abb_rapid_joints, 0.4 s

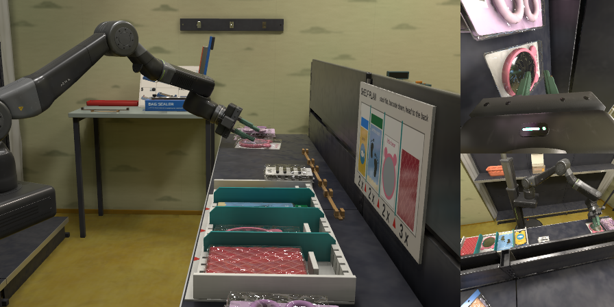R joints 24 70 37 111 -47 -1, 764 -454 37, 25 -86 -45, 12 -43 89, 26. Torso joints 479. Base. Camera -819 -1061 342, 89 39 -22, 40 -92 0
MoveAbsJ [23.9,69.7,37.3,110.8,-47.2,-0.9], vmax, fine, tool0;
g_MoveTo 26.4;
Set_torso [478.6];
Set_base [0.0,0.0,0.0];

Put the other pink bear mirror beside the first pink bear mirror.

MoveAbsJ [22.9,68.2,40.6,109.7,-47.5,1.5], vmax, fine, tool0;
g_MoveTo 26.9;
Set_base [0.1,-0.1,0.0];
